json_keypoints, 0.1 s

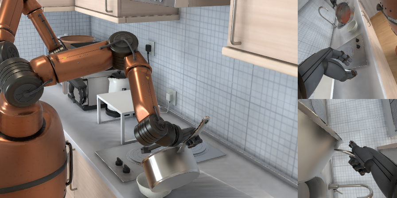R 490 -431 240, 56 -25 -79, 75 55 35, 0, tips 45 84 65, 18 34 54, 4 35 51, -10 35 46. L 335 220 227, 0 0 -100, -51 86 0, 24, tips 13 -21 104, 20 -58 105, 5 -57 105, -8 -34 55. Camera -174 -1294 776, 47 82 -32, 87 -49 1
{"right": {"points": [422.8, -400.9, 334.4, 482.1, -436.9, 236.0, 497.2, -425.8, 243.1], "thumb": [45.4, 83.8, 65.3], "index": [18.4, 34.1, 54.0], "middle": [3.9, 34.8, 50.7], "ring": [-10.3, 34.6, 45.7]}, "left": {"points": [334.6, 219.1, 347.4, 323.7, 238.7, 227.5, 346.1, 200.5, 227.3], "thumb": [13.0, -20.8, 104.3], "index": [20.1, -58.0, 105.3], "middle": [5.4, -57.3, 105.4], "ring": [-8.4, -34.1, 55.0]}}

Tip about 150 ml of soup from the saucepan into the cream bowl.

{"right": {"points": [421.8, -398.7, 338.8, 480.1, -434.0, 239.5, 495.2, -423.0, 246.5], "thumb": [46.0, 84.0, 65.2], "index": [18.9, 37.0, 49.6], "middle": [4.7, 37.5, 47.9], "ring": [-10.4, 36.0, 43.5]}, "left": {"points": [334.0, 219.7, 347.5, 323.2, 239.2, 227.5, 345.5, 201.1, 227.4], "thumb": [13.0, -20.5, 104.5], "index": [20.1, -58.6, 105.3], "middle": [5.4, -57.2, 105.4], "ring": [-8.4, -33.8, 54.2]}}
